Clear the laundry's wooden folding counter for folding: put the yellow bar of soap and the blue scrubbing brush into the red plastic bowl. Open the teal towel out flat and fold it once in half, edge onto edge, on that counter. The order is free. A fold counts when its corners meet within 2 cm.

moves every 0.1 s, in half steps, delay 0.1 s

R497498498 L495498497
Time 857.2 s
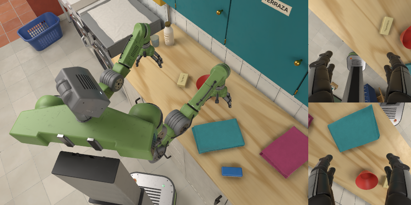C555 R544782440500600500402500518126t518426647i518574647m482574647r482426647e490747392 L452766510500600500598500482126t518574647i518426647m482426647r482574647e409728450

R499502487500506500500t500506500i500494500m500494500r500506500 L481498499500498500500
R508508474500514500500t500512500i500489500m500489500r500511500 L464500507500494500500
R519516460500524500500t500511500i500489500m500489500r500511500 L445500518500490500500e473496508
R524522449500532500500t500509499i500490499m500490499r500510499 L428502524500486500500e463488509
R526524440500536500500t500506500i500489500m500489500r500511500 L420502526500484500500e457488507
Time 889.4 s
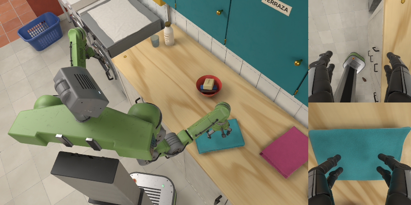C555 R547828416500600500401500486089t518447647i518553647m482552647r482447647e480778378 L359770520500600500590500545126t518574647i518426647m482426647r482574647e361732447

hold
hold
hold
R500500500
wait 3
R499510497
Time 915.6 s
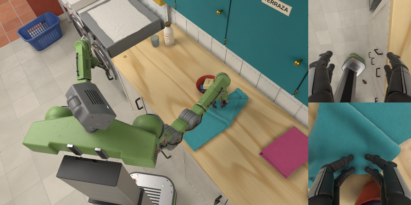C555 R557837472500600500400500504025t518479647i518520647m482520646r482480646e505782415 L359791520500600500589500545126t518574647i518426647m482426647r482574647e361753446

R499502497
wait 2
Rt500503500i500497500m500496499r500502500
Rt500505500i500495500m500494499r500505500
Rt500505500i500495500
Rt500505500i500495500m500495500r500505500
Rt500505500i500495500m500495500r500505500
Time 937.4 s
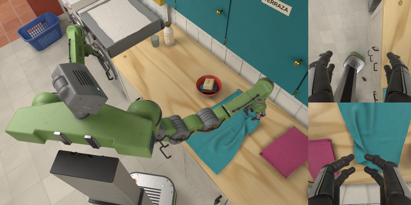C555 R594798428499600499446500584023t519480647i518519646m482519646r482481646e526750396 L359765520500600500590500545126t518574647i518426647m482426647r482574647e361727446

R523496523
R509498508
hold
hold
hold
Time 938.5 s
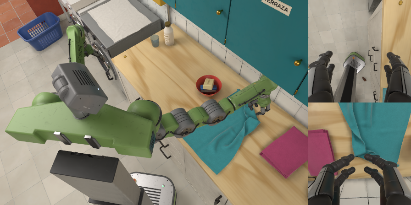C555 R600797434500600500446500584023t519480647i518519646m482519646r482481646e530742400 L359765520500600500590500545126t518574647i518426647m482426647r482574647e361727446

hold
R497498498
R497506498e501506503 L498508496e501508503
R497520498e501520503 L498522496e501524503
R497536498e501536503 L497538498e501538506
R497548498e501544503 L498548499e501548506
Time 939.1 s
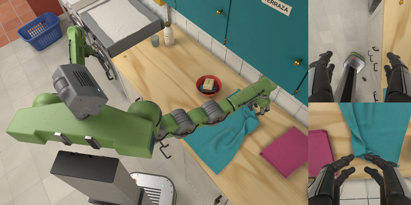C555 R600799433500600500446500584023t519480647i518519646m482519646r482481646e530744400 L359767520500600500590500545126t518574647i518426647m482426647r482574647e361729446

R497554498e499546502 L498556499e501554503
R497548498e499544502 L497552498e501550503
R497542498e501542503 L497544498e501546503
R497542498e501542503 L498542496e501546503
R497540498e501542503 L498542496e501544503
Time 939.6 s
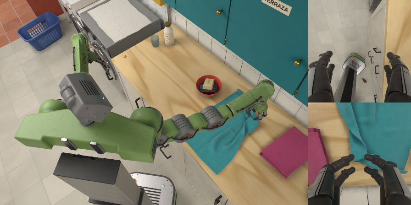C555 R600813434500600500446500584023t519480647i518519646m482519646r482481646e530757400 L359781520500600500590500545126t518574647i518426647m482426647r482574647e361742446

R497538498e501542503 L497540498e501542503
R497530498e501540503 L497532498e501534506
R497516498e501524503 L497518498e501522506
R497502498
hold
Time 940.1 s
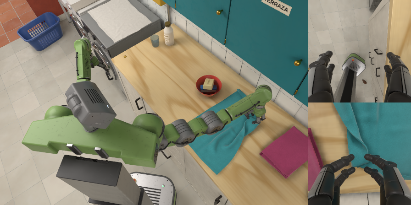C555 R600822434500600500446500584023t519480647i518519646m482519646r482481646e530767400 L359790520500600500589500545126t518574647i518426647m482426647r482574647e361752446

hold
hold
R497502498m500501500
R499514502500498500500i500501500
R501530506
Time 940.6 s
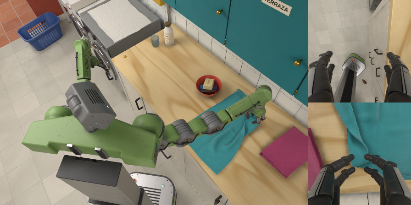C555 R600822433500600500446500584023t519480647i518519646m482519646r482481646e530767400 L359790520500600500589500545126t518574647i518426647m482426647r482574647e361752446

R502542508500496500500
R502546508
R499542504501498498500
R499534502
R498524499
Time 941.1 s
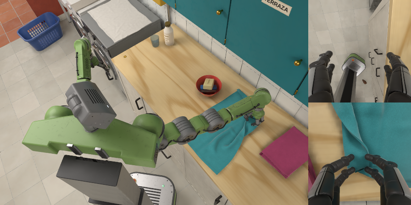C555 R601833436500600500444500583024t519480647i518520646m482520647r482481646e532764402 L359790520500600500590500545126t518574647i518426647m482426647r482574647e361752446

R497514498r500499500
hold
hold
Rt500499499r500498501
Rm500501500
hold
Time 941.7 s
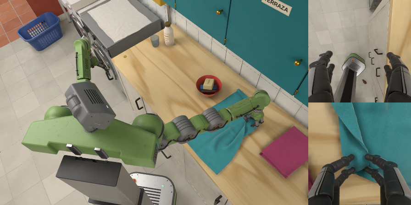C555 R601836436501600500444500583024t519480646i518520646m482519646r482481646e532763402 L359790520500600500590500545126t518574647i518426647m482426647r482574647e361752447

Rm500502501
Ri500499500m500500501r500499501
R495500497t500503499i500494498m500495499r500505499
Rt500506499i500490497m500490497r500509498
Rr500509497
Rm500495498r500506498
Ri500499501m500498500r500503500
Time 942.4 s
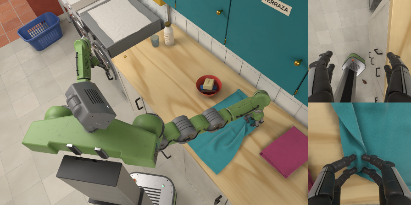C555 R602837436500600500444500583011t519485645i518512644m482513645r482486645e532763402 L359790520500600500590500545126t518574647i518426647m482426647r482574647e361752447

Rt500500501i500501501m500500501r500501500
Rt500499501i500502501r500501501
Rm500500501
Ri500501501r500500501
Ri500501501m500501500
Rm500501500
R495502497
hold
R494502498
hold
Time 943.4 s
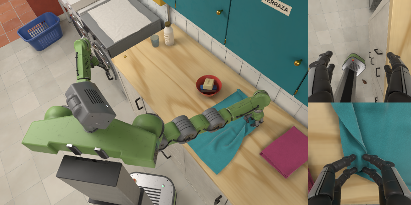C555 R601836436501600500444500583014t519484646i518515646m482514646r482485646e532763402 L359790520500600500590500545126t518574647i518426647m482426647r482574647e361752446

hold
Ri500501500
Rt500501500i500499500m500499500r500502500
Rt500504499i500493498m500494498r500507498
Rt500506498i500491497m500491497r500509497
Ri500492497r500509497
Rt500505498i500493497m500492497r500509497
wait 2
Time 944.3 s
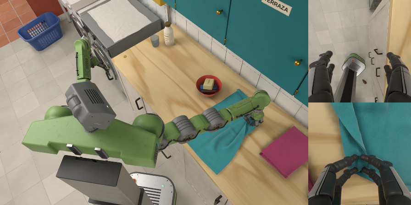C555 R602837436501600500444500583003t518489644i518508644m482512645r482487645e532763402 L359790520500600500590500545126t518574647i518426647m482426647r482574647e361752447

R497488491
R503474485
R506460480m500493498
R509452479i500496499
R507454478
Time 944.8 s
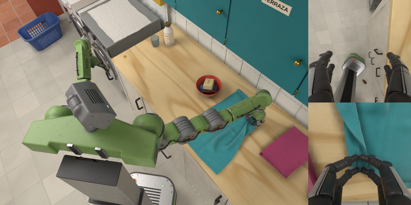C555 R603832434500600500444500583002t518489644i518508644m482509644r482491644e532764401 L359790520500600500589500545126t518574647i518426647m482426647r482574647e361752446

R506456480t500503500r500506498
R504468483
R502478489m500494498
R499488494t500504499i500495498m500493498r500507498
Ri500494498
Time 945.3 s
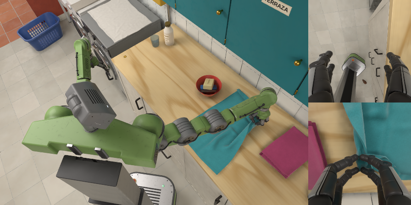C555 R605823430500600500444500583002t519490645i518508645m482509645r482491645e534762399 L359790520500600500589500545126t518574647i518426647m482426647r482574647e361752446

hold
Rm500492497r500508497
Rt500504498
hold
hold
Ri500493498
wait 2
R508504484501498496500
R520512470503498492500t500505498i500494497
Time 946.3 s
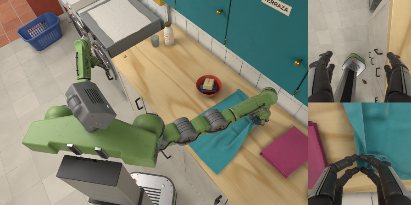C555 R606823430500600500443500582001t519489645i518507645m482509645r482491645e534761399 L359790520500600500590500545126t518574647i518426647m482426647r482574647e361752446

R527522460504500491500
R529526460504502491500
R524528463503500492500
R518524473503500492500
R511516483
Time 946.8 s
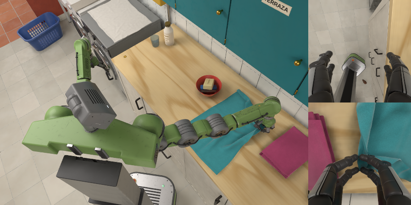C555 R613830420507600503443502582001t519490645i518507645m482509645r482491646e535764394 L359790520500600500589500545126t518574647i518426647m482426647r482574647e361752446

R505512489501500496500
hold
R496500495
hold
hold
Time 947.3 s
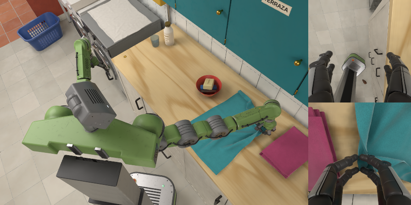C555 R615832419510599503443503582001t519490645i518507645m482509645r482491646e535765392 L359790520500600500589500545126t518574647i518426647m482426647r482574647e361752447

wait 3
Rt500502499i500498499m500496498r500504498
Rt500494500i500507500m500506500r500495500
Rt500488501i500515501m500514501r500487501
Rt500488501i500516501m500515501r500486501
Ri500511501m500510501
hold
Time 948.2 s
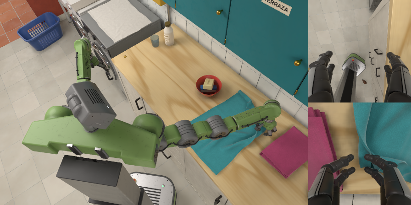C555 R615832419510599503443503582027t519478646i518521646m482522646r482479646e535765392 L359790520500600500590500545126t518574647i518426647m482426647r482574647e361752447

hold
hold
hold
R496478499
R492458502
R482444509
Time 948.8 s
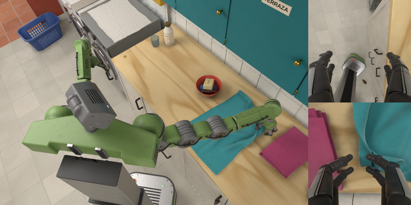C555 R615830419510599503443503582031t519477646i518524646m482524646r482476646e535765392 L359790520500600500590500545126t518574647i518426647m482426647r482574647e361752447

R469442513t500502500i500498500m500497500r500502500
R462448518m500497499r500503499
R458458520t500505499i500492498m500491498r500509498
R463470519t500500501i500500501m500499500r500501500
R473482511t500503499i500496499m500496499r500504499
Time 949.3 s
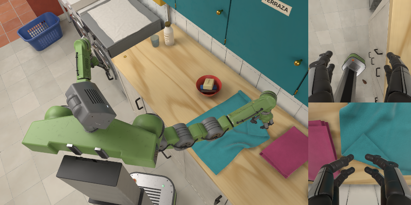C555 R607817424511599503443503582023t519480646i518519645m482518645r482481645e530771394 L359790520500600500589500545126t518574647i518426647m482426647r482574647e361752447

R485492504t500499500i500502501m500503501r500498501
Rt500499500r500498501
hold
hold
R495496497499492502500t500502500i500499500m500499500r500501500
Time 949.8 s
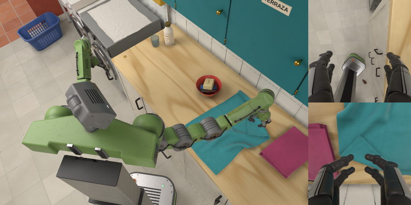C555 R604816425510599503443503582026t519479646i518521646m482520646r482479646e529772394 L359790520500600500590500545126t518574647i518426647m482426647r482574647e361752446

R493496496496482502500i500496499m500496499r500504499
R492496494496474502500t500501500i500498500m500499500r500501500
R490498493496468502500t500502499i500497499m500497499r500503499
R490498493498464503500t500500501i500501501m500501501r500499501
R490498493497464505500t500500501
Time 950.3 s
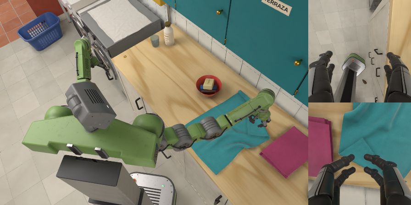C555 R603816424507600502427504569020t519481646i518518646m482518646r482482646e529772394 L359790520500600500589500545126t518574647i518426647m482426647r482574647e361752446

R488498492497464505500
R490496493498464503500
R489498495498464503500
R489498495498464503500
R490496493498468503500
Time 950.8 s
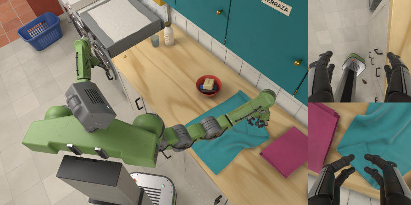C555 R601816423503600501410502544022t519481647i518520647m482519647r482480647e529770394 L359790520500600500590500545126t518574647i518426647m482426647r482574647e361752446

R490498493498472503500
R492498494499480502500
R493498496499486502500
hold
hold
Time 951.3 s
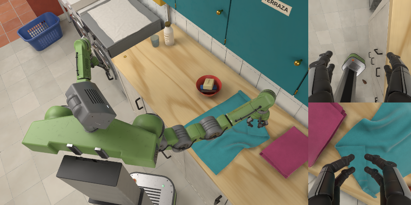C555 R599816422500600500402500522022t519481647i518520647m482519647r482480647e529769394 L359790520500600500590500545126t518574647i518426647m482426647r482574647e361752446

hold
R498502499e502506504 L499504497e501504503
R497514498e502520504 L498518496e501518503
R497532498e501534503 L497534498e501534503
R498542499e501542503 L497544498e501544503
R497546501e501546503 L498546499e501548503
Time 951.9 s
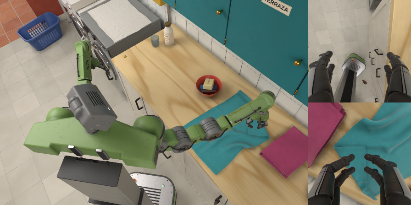C555 R600820422500600500402500522022t519481647i518520647m482519647r482480647e529773394 L359794520500600500590500545126t518574647i518426647m482426647r482574647e361756446

R496538499e501542503 L498540499e501542503
R497524498e501528503 L498526499e501528503
hold
hold
hold
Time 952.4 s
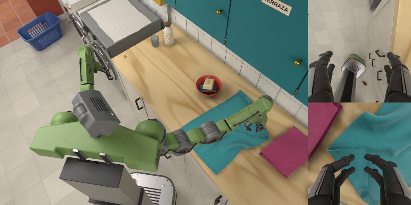C555 R600828422500600500402500522022t519481647i518520647m482519647r482480647e529782394 L359802520500600500590500545126t518574647i518426647m482426647r482574647e361764446

hold
L497500498
R498504499
R498520499
R497534498
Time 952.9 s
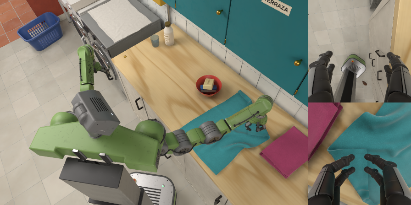C555 R600829422500600500402500522022t519481647i518520647m482519647r482480647e529782394 L359802520500600500590500545126t518574647i518426647m482426647r482574647e361764446

R497540498
R498536499
R498524499500500500500
R498512499
R497504498
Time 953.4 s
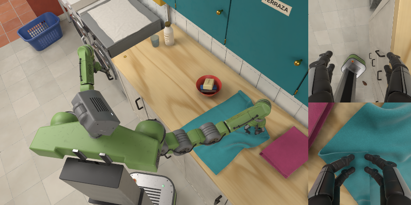C555 R600838422500600500402500522022t519481647i518520647m482519647r482480647e529785394 L359802520500600500590500545126t518574647i518426647m482426647r482574647e361764446

hold
hold
hold
Rt500505500i500495500m500495500r500505500
Rt500506500
Rt500506500i500494500m500495500r500506500
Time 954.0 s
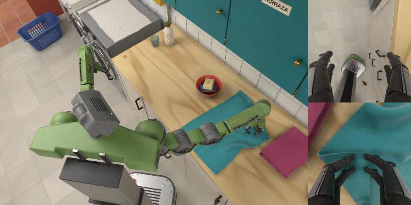C555 R600838422500600500402500522018t519484647i518518647m482517647r482482647e528786394 L359802520500600500590500545126t518574647i518426647m482426647r482574647e361764446

Rt500506500i500494500m500494500r500506500
Rt500506500i500494500m500494500r500506500
Rt500506500i500494500m500494500r500506500
Rt500506499i500493499m500494499r500506499
Rt500507499i500492499m500493499r500506499
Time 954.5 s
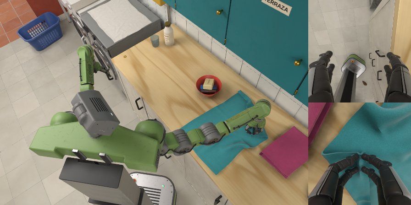C555 R600838422500600500402500522004t519492648i518512648m482511647r482490647e528786394 L359802520500600500590500545126t518574647i518426647m482426647r482574647e361764446

Rt500507499i500492498m500493499r500506499
Rt500502499i500496498m500493499r500506499
Rm500497498r500507499
Rt500506498i500492497m500493497r500505498
Rt500510496i500487495m500488495r500510495
Rt500512495i500484493m500485493r500513493
Rr500513494
R497502498i500484494
Rm500486494
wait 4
R503488499500496500500
R509474501500494500500
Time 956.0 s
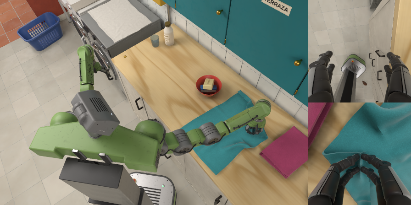C555 R600838422500600500402500522002t519493648i518511648m482509648r482492647e529785394 L359802520500600500589500545126t518574647i518426647m482426647r482574647e361764446

R518458502500490500500
R519448503500488500500
R518448502501490498500
R513456502501492498500
R511466502500492500500
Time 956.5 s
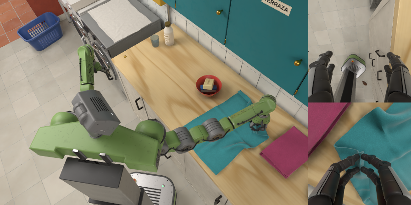C555 R604829423500600500401500513001t519493648i518511648m482509648r482492647e533776395 L359802520500600500590500545126t518574647i518426647m482426647r482574647e361764446

R507476500
hold
hold
hold
R497496498
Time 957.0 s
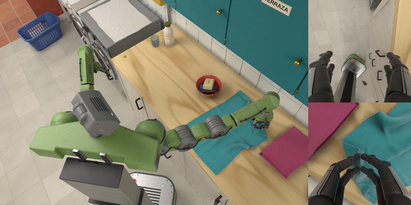C555 R607824424500600500400500510001t519493648i518511648m482509648r482492647e535771396 L359802520500600500589500545126t518574647i518426647m482426647r482574647e361764446

hold
hold
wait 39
R509488501502492494500
R521476504503486488500
R532466507507480483500
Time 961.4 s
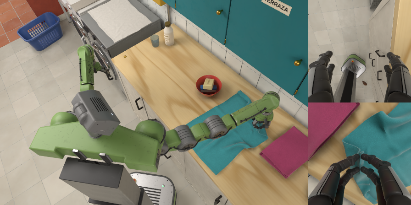C555 R607823424501600500400501508001t519493648i518511648m482509648r482492647e535771396 L359802520500600500590500545126t518574647i518426647m482426647r482574647e361764446

R538464508507478478500
R544466510507476476500
R545476511506476473500
R545490508504478472500
R543504507504478469500
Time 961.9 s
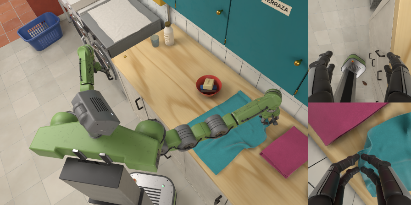C555 R619816427519598507403520488001t519493648i518511648m482509648r482492647e536769395 L359802520500600500590500545126t518574647i518426647m482426647r482574647e361764446

R545512508504480469500
R545520508504480469500
R542524509501480469500
R538530508500480471500
R535536509499480473500
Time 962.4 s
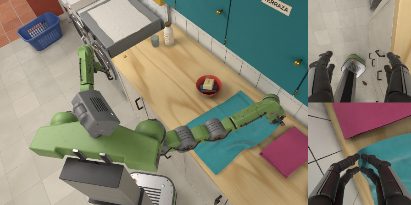C555 R632820430542590515415544471001t519493648i518511648m482509647r482492648e534777394 L359802520500600500590500545126t518574647i518426647m482426647r482574647e361764446

R533544508496480473500
R529542507497482476500
R523538506496484481500
R515528503496490485500
R509518501498494489500
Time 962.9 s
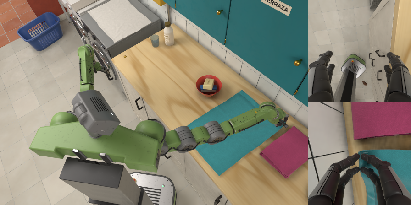C555 R642830432556580520432559456001t519493648i518510648m482509647r482492648e533781393 L359802520500600500590500545126t518574647i518426647m482426647r482574647e361764446

R503506499
R498500499
hold
hold
hold
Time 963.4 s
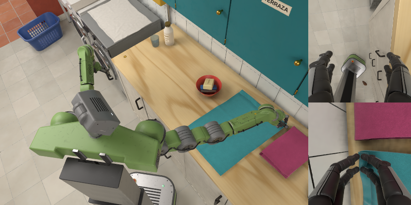C555 R643832433559578521436561454001t519493648i518510648m482509647r482492648e533781393 L359802520500600500590500545126t518574647i518426647m482426647r482574647e361764446

hold
R498498499
hold
R498496499
hold
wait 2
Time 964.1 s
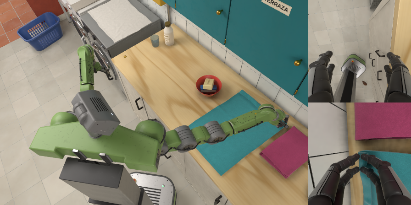C555 R644832433559578521436561454001t519493648i518510648m482509647r482492648e533781393 L359802520500600500590500545126t518574647i518426647m482426647r482574647e361764446

R493484496
R491472496
R491470496
R492476497
R494484498
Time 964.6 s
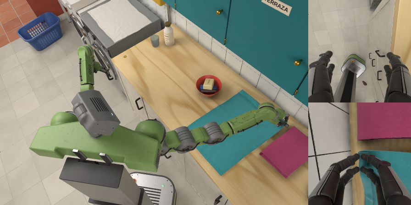C555 R642828432559578521436561454001t519493648i518510648m482509647r482492648e532783393 L359802520500600500590500545126t518574647i518426647m482426647r482574647e361764446

R497494498500498500500
R497498498
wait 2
Rt499511495r500513494
Rt499506497i500491495m500492496r500507496
Rt499492499i500504498m500506499r500494499
Rt499482499i500515499m500517500r500483499
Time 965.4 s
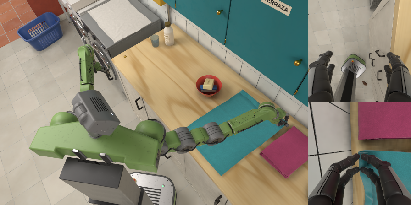C555 R642827432559578521436561453001t519493648i518511648m482508647r482491648e532783393 L359802520500600500590500545126t518574647i518426647m482426647r482574647e361764446

Rt500479499i500518499m500520500r500481499
Rt500486499i500514500r500485500
Rt500495500m500507500r500493500
Ri500502500m500502500
hold
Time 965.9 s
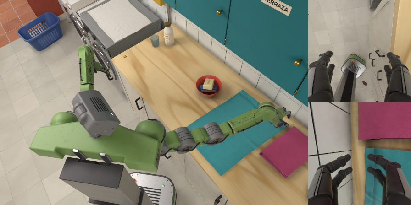C555 R642827432559578522436561453040t518472646i518528646m482528647r482472646e532783393 L359802520500600500590500545126t518574647i518426647m482426647r482574647e361764446

hold
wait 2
R483474496497500508500
R470452494494500516500
R454438493492500523500
R441440494490500529500
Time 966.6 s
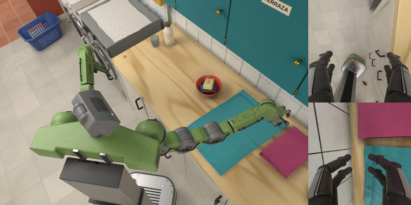C555 R638821432553582519432555452040t518472647i518528646m482528647r482472647e532782393 L359802520500600500590500545126t518574647i518426647m482426647r482574647e361764446

R433446499488500533500
R430456501488500535500
R431466502488500535500
R437472501489500531500
R451478501492500523500
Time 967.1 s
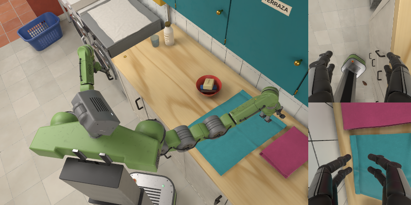C555 R621811432528595511420530448040t518472647i518528646m482528647r482472647e534772396 L359802520500600500589500545126t518574647i518426647m482426647r482574647e361764446

R466486501494500516500
R481492499496500509500
hold
hold
hold
